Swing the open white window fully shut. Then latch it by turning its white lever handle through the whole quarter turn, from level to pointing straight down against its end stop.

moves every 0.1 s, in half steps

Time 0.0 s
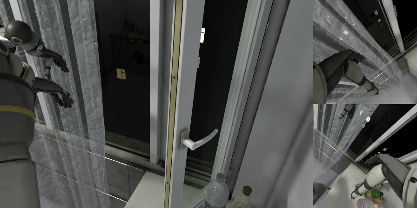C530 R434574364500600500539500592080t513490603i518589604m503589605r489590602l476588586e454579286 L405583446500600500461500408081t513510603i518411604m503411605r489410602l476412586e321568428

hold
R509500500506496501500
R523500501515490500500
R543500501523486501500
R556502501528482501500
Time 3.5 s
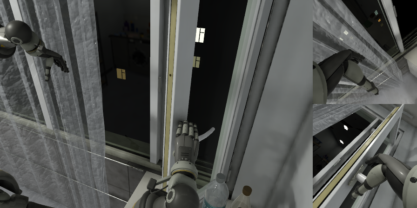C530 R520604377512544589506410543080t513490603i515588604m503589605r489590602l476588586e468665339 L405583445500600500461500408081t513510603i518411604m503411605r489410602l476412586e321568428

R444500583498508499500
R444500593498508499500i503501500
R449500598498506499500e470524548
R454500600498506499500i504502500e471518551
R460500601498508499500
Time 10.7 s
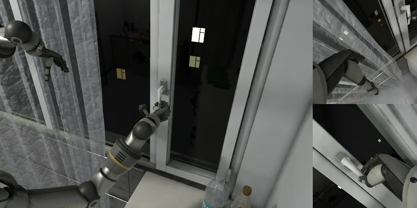C530 R507622459485501599599498515009t513527604i517548605m503548606r490548602l477544592e441673378 L405583446500600500461500408081t513510603i518411604m503411605r489410602l476412586e321568428

R490502509508500521500t501517494e493504501
R490502507504498511500e497502501
R490500507500498504500e497502501
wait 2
R492500508t501512496i500493498m501494497r500497499
R495500507t500504499i500498499m500498499r500499500
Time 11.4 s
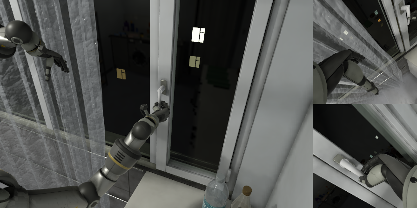C530 R507622459485497599599506515009t512527604i517548605m503549606r489549602l477544592e440674378 L405583446500600500461500408081t513510603i518411604m503411605r489410602l476412586e321569428

R496500505t500499500i500501500m500501500r500501500
R498500505l500501500
R498500504i500501500m500501500r500501500l500502500
R499500502t500499500r500501500l500502500
R501500494t500497500i500503500m500503500r500503500l500504500
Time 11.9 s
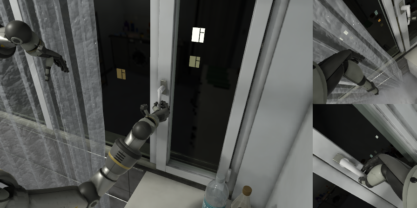C530 R507622459484497599599506516013t512525604i518550605m503551606r489552603l477546592e441674378 L405583446500600500461500408081t513510603i518411604m503411605r489410602l476412586e321569428

R503500484t500493500i500507500m500508499r500508499l500508500
R505500463t500491500i500510500m500510499r500510499l500512500
R507500444t501490500i500512500m500511499r500511500l500516500
R502500425t501489501i500512500m501511500r500511500l500514500
R496502415t500489501i500511500m501511500r500511500l500515500
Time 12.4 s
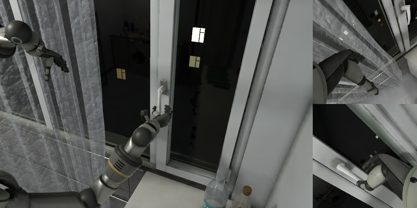C530 R508622450485497599599506516035t512515604i518563605m503563605r489564602l476562592e442678371 L405583446500600500461500408081t513510603i518411604m503411605r489410602l476412586e321569428

R490502413t500489500i500511500m500511500r500511500l501511499
R486500417t500489500i500511500m500511500r500511500l501510498
R482500436t500488500i500511500m500511500r500510500l501509497
R485500454t500489499i500508500m500511500r500510500l500509496
R491500476t500491499i500508500m500510500r500510500l499508496
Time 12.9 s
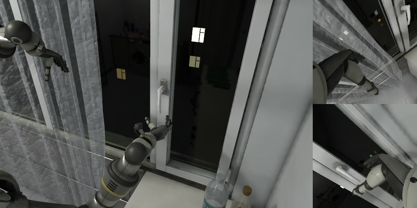C530 R503622428485497599599506516075t512495605i518582605m503583605r489583602l477581589e441685361 L405583446500600500461500408081t513510603i518411604m503411605r489410602l476412586e321569428

Ri500507499m500507500r500508500l499506497
Rl499506497
hold
hold
R500500500
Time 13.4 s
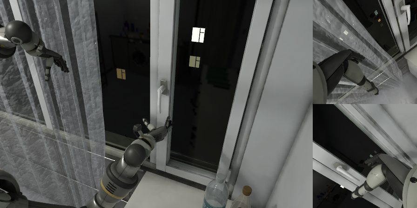C530 R503622427484497599599506516080t512490603i518589604m503589605r489591602l476588586e441685361 L405583446500600500461500408081t513510603i518411604m503411605r489410602l476412586e321568428

hold
hold
hold
hold
hold
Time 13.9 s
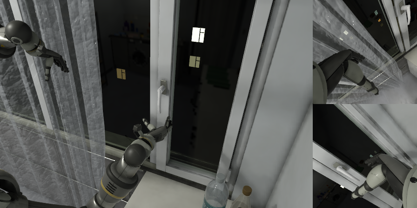C530 R503622427484497599599505516080t512490603i518589604m503589605r489591602l476588586e441685361 L405583446500600500461500408081t513510603i518411604m503411605r489410602l476412586e321569428

done
